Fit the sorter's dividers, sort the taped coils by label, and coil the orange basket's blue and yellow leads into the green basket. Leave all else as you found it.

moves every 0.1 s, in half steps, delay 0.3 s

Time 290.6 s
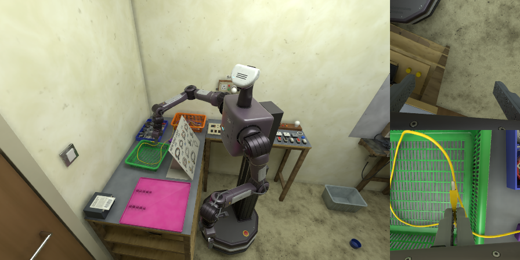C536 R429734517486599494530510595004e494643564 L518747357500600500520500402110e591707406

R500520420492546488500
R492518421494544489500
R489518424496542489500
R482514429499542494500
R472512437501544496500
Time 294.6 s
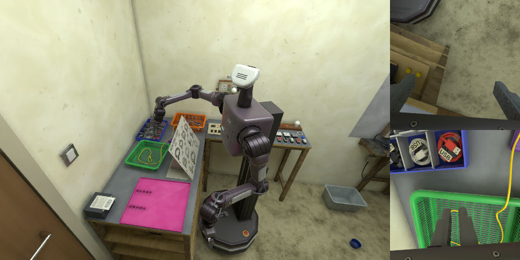C536 R422722542473596497594526477010e507643575 L518747357500600500520500402110e590708406

R562494605493544494500
R562494603493546494500
R564494603493546492500
R567496602493548492500
R577494590493550492500
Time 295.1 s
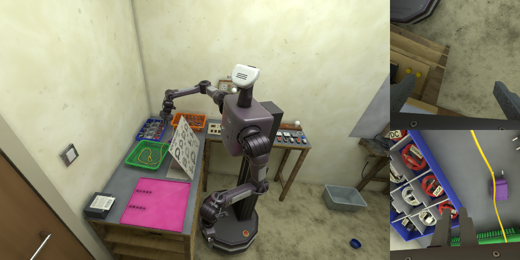C536 R437721572477597501578518440010e524638585 L518747357500600500520500402110e590708406

R593494573493548492500
R609494553491548492500e573478513
R619494539492548490500
R617498535492546488500
R619502539493546486500
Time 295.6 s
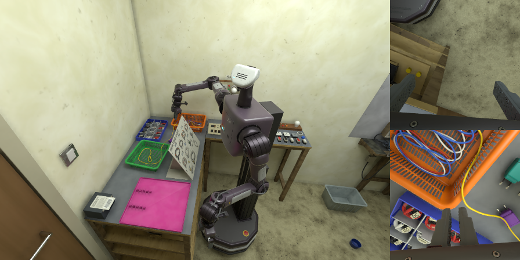C536 R461720596486599502542508410010e542631589 L518747357500600500520500402110e590708406

R617512539494542489500e564484495
R613526536496538491500
R600548529500534492500
R583566521499528494500
R545580509501516496500
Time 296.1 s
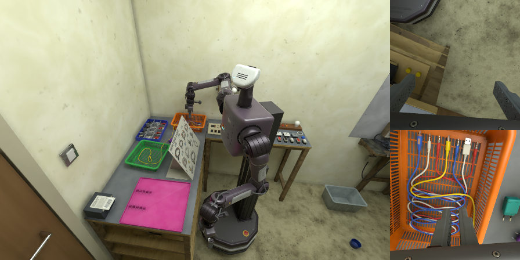C536 R493723606496600500502500400010e562625588 L518747357500600500520500402110e590708406

R512584500500506498500
R500564498500502500500
R500538500
R502516498
hold
